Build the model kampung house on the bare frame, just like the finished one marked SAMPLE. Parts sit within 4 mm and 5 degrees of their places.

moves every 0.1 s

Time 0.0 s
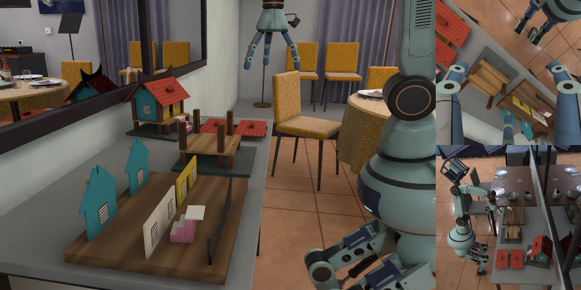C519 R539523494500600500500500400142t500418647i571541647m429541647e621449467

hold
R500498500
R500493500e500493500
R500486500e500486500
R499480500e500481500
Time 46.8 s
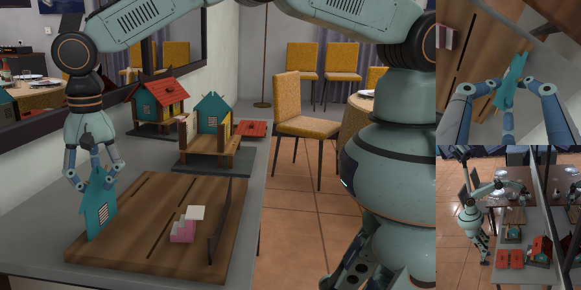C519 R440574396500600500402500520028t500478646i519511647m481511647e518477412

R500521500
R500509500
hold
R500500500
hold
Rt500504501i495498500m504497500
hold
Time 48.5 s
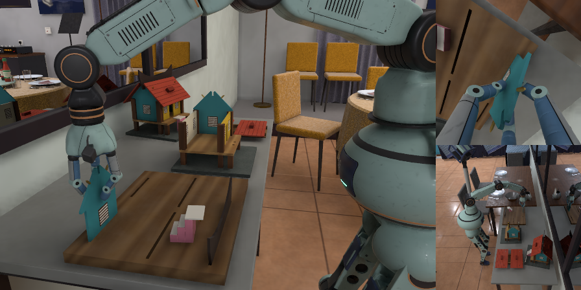C519 R440578396500600500402500520004t500488647i508505646m493505647e517480412

Rt500534476i464478464m534478464
R500498500i466478465
R500488500
R501477501
R504470508500502500500
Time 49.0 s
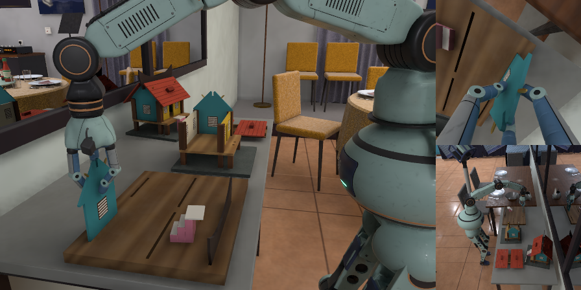C519 R440573396500600500402500520000t500491646i505505645m495505645e518476412

R509468517500505500500
R516467531499509500500
R523468542499513499500
R526470548500518498500
R527472551500524498500
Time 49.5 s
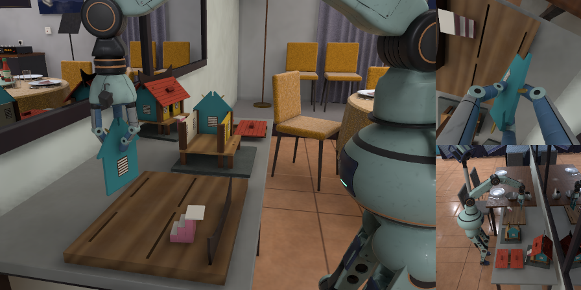C519 R449556414500600499408501539000t500491646i505505645m495505645e527455422

R526476551500531497500
R527478553500536497500
R528480553501540496500
R527481551501542496500
R527482551502541496500
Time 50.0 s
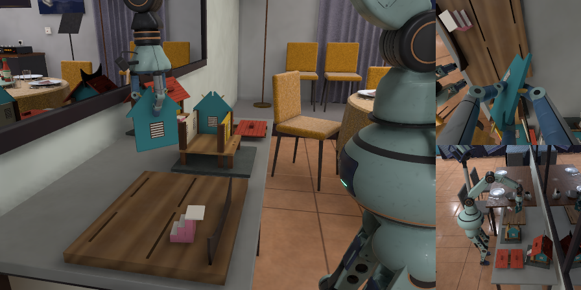C519 R464544441504600497453504588000t500491646i505505645m495505645e538441435

R527483552502538496500
R528486552502533497500t500531477
R529488553502528497500
R530490554501521498500
R527492551501515498500
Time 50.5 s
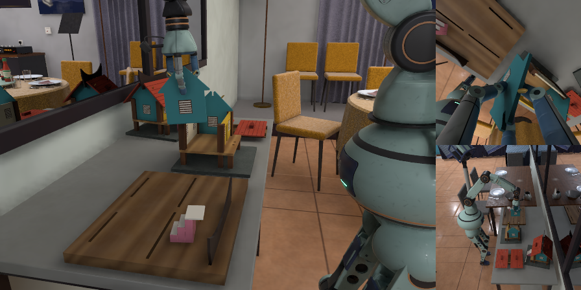C519 R479537469507600496509503600000t500491646i505505645m495505645e548435447

R522497543501510498500
R516501532501506499500
R509507517
R504510506501501500500
R501507501
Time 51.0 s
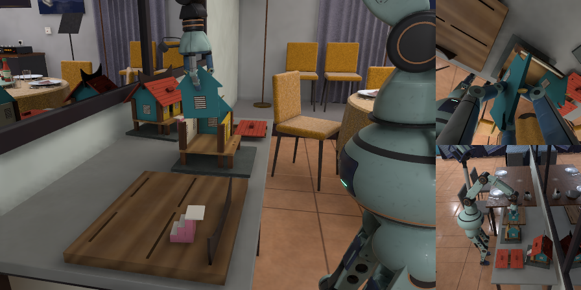C519 R487539484508600496520502598000t500491646i505505645m495505645e550434453

hold
hold
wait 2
R499502500500500499500
R498505500
R498507499
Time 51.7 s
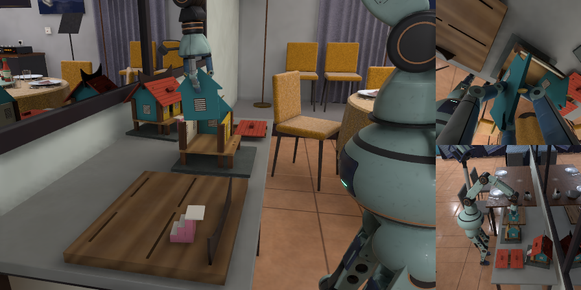C519 R486540484509600497520501598000t500491646i505505645m495505645e549435453

R499506499
R499504500
R499503500
R499502501
R500502501500500501500
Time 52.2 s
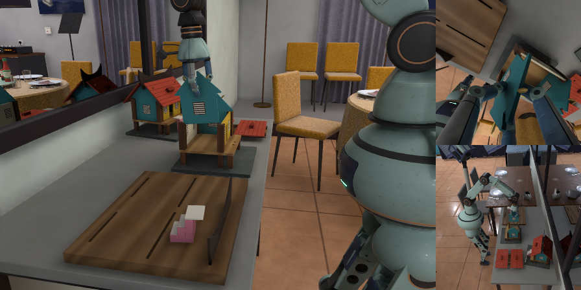C519 R486542484509600497520501598000t500491646i505505645m495505645e548436454

R502503500501500503500
R504504499501500505500
R506503499501500506500
R506503499501500505500
R504502499501500503500
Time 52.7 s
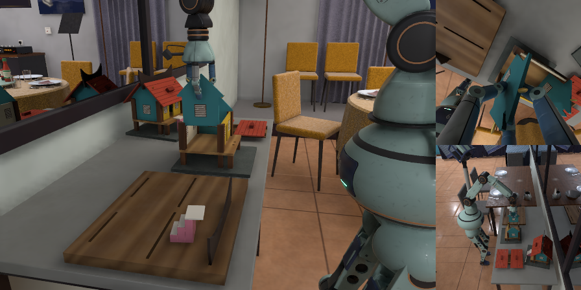C519 R488544484501600498520501598000t500491646i505505645m495505645e552433453

hold
hold
hold
R500506500
R500516500
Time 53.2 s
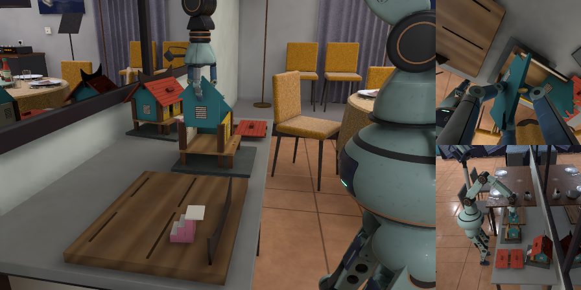C519 R488546484500600499520501598000t500491646i505505645m495505645e552433453

R499526500
R499532500
R500531500
R501525500
R500518500500500501500
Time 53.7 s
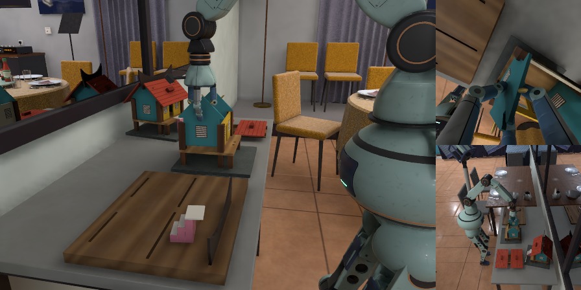C519 R488560484500600499520501598000t500491646i505505645m495505645e546439456

R500512500
R500507500
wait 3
R500501500t500517490i481487485m519488485
Rt500501500i499500500m501500500
Rt500498500i502501500m498501500
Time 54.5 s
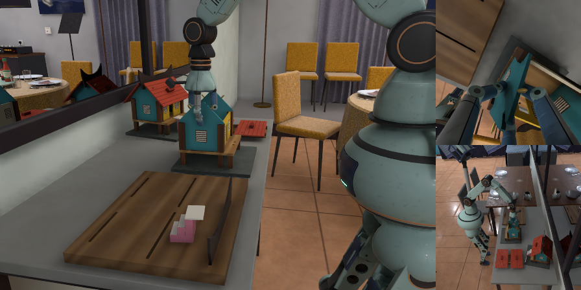C519 R488564484499600499520501598003t500489647i506506646m494506646e544441457

Rt500496500i503502500m497502500
Rt500490499i509504500m491504500
Rt500488499i510504500m490504500
Rt500493500i509503501m491503501
Ri506502501
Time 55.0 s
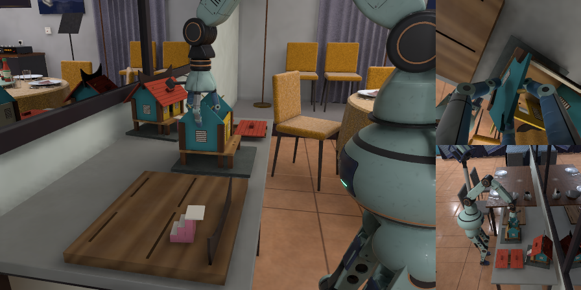C519 R488564484499600499520501598025t500477646i517510646m483510646e544441457

hold
Rt500501500m498500500
R500498500t500495500i506503500m494503500
R500488500t500490500i509505500m491505500
R500475500m492505500
R499461500
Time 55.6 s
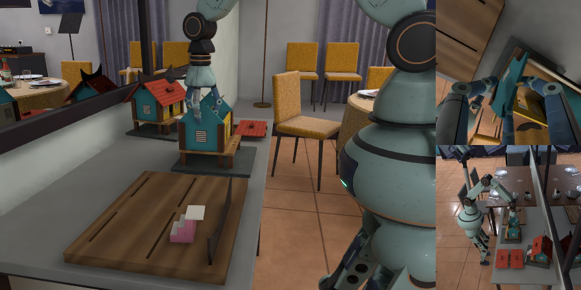C519 R488561484499600499520501598041t500471647i524514646m476514646e547438456

R499455498t500499500
R500460496499496499500
R500468491499491498500
R498476476498484497500
R497481460496475497500
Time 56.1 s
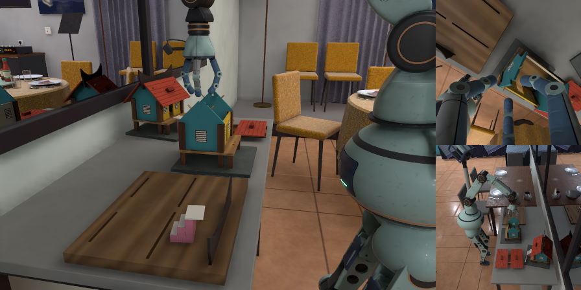C519 R488539478501600497507503600048t500468647i527516647m472516646e554431450

R497488450495465496500
R497495448493457496500
R496502452491454495500
R495507459491454495500
R495509462490454496500
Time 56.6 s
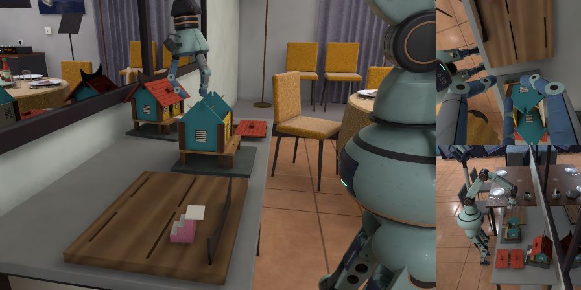C519 R487537455513599491443514581048t500468647i527516647m472516646e550431441

R496509463488454497500
R496509464487453497500
R497510466487454497500
R497512465486454497500
R496513465485454497500
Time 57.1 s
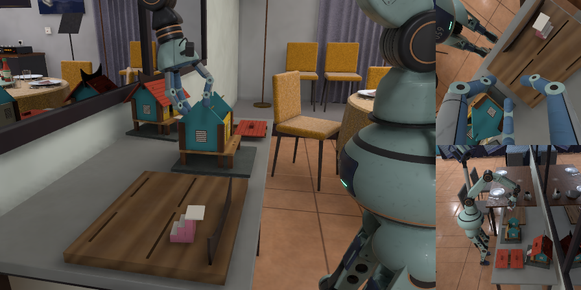C519 R485542433530595488405530495048t500468647i527516647m472516646e540439434

R496515463484455496500
R496518461483455496500
R497521458482456496500
R497524455482457496500
R496528451483461496500
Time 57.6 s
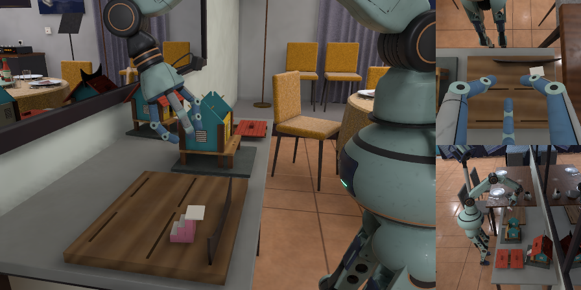C519 R484552412547588492446521419048t500468647i527516647m472516646e529453423

R496531448484466496500
R496533447487473497500
R496533449490480498500
R497530458493487498500
R498527468495492499500
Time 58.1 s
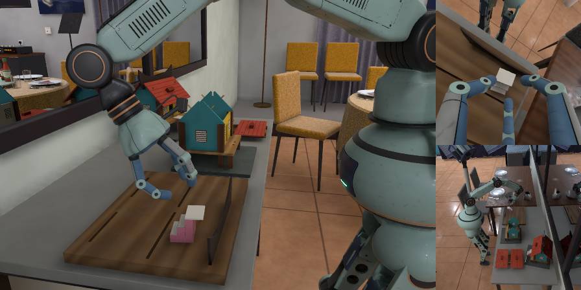C519 R482569385555583497490503401048t500468647i527516647m472516646e520474407

R499521481497496500500
R499516491498498500500
R499509497
hold
hold
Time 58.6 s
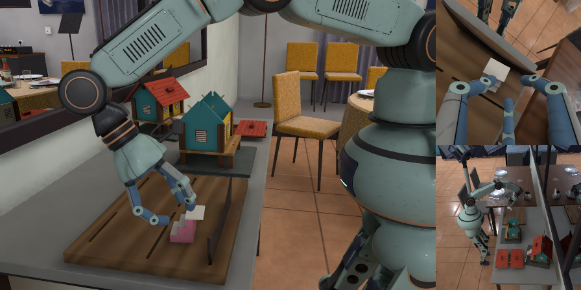C519 R481576380556583497495500400048t500468647i527516647m472516646e519481404

hold
Rt500476500i491495502m509495502
Rt500469500
Rt500472499i491495502m509495502
Rt500483499i489493500m510494500
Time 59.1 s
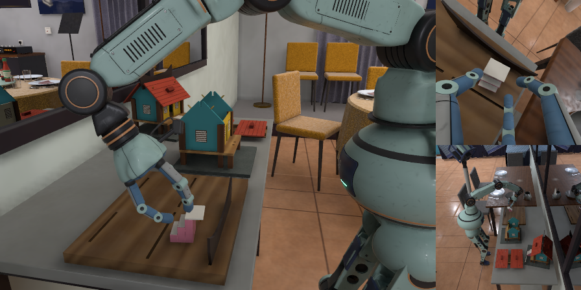C519 R481576380556583497494500400055t500439647i520512649m480512649e519481404

Rt500491500i488493498m512493498
Ri490494497m510494497
hold
Rm503498499
Ri499499500
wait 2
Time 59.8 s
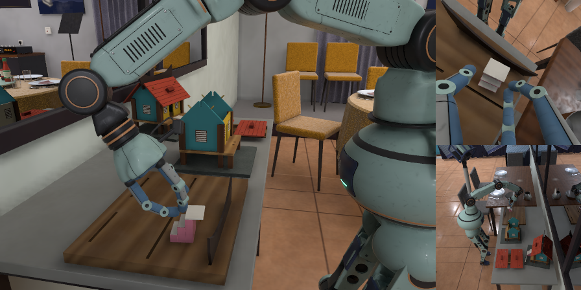C519 R481576380556583497494500400042t500430647i508504647m492504647e519481404

R500511501500499500500
R500522501
R500529501
R499529500
R500524500
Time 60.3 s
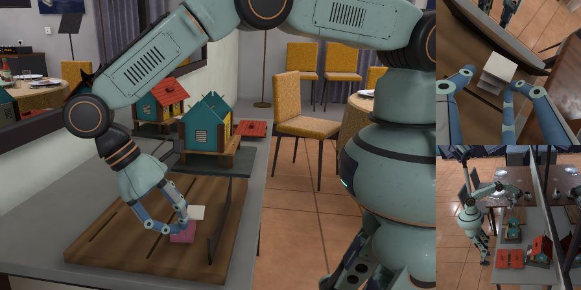C519 R481587380556583498495500400042t500430647i508504647m492504647e517489403

R500517500
R500509501
hold
R500500500
hold
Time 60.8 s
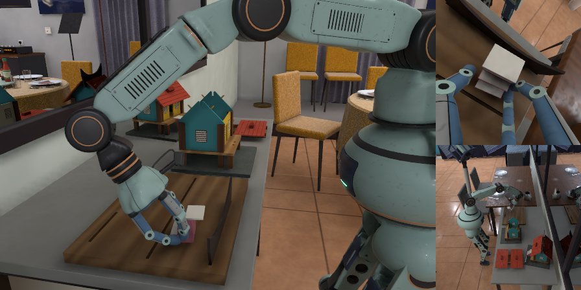C519 R481592380556583498495500400042t500430647i508504647m492504647e516493403

Rt500511500i498499499m502499499
Rt500519500
hold
Rt500511499
Rt500514498i497498497
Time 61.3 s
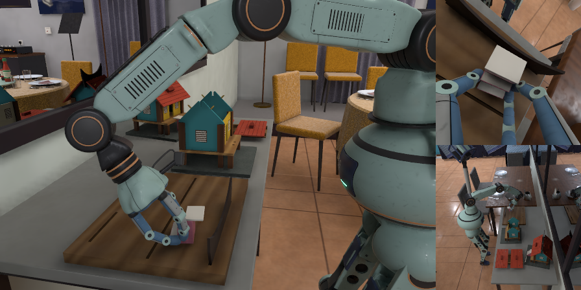C519 R481592380556583498495500400032t500445647i507505647m493506647e516493403

Rt500517497i496496496m503497498
Rt500519497i494493494m504493496
Rt500520497i493488493m505489495
Rt500520498i492485492m506485493
Rt500521499i491481491m507482492
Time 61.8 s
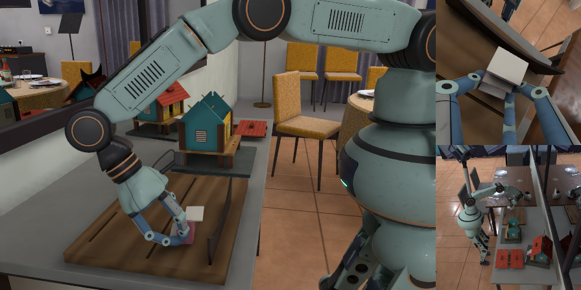C519 R481592380556583497495500400031t500448646i506506646m493506646e516493403

hold
hold
hold
R501488500
R505476502
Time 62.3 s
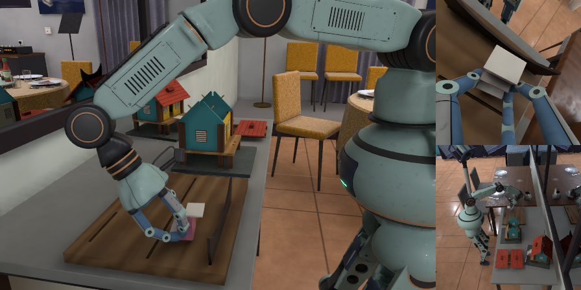C519 R482590380556583497495500400030t500445647i506503645m493503646e517491403

R517470509499500500500
R530472517499501499500
R542477525499502499500
R550484532498503499500
R552490538497504498500
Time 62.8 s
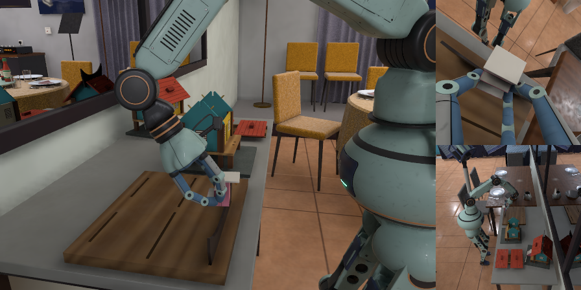C519 R502577392556583493491497400030t500445647i506503645m493503646e524464410

R550493542497506498500
R549496545496508498500
R548498548494511497500
R546502551491515496500
R542504554489520496500
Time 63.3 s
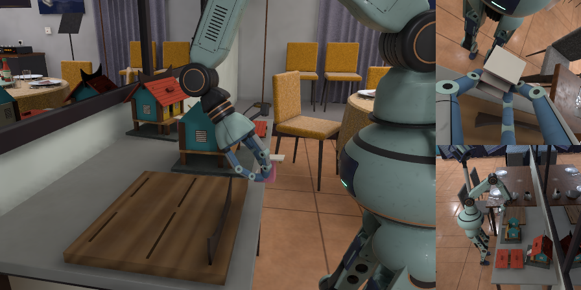C519 R525576414556579474473487404030t500445647i506503645m493503646e531450431

R536506557487528497500
R532507559486536497500
R526507556486542497500
R521507553486546497500
R516506548489549497500
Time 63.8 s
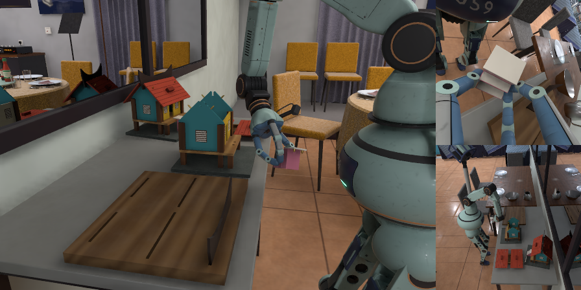C519 R540579445516561423415469458030t500445647i506503645m493503646e541455474

R512506543492550497500
R508505538495550496500
R505505535496549495500
R503505534498550493500
R500505534499551491500
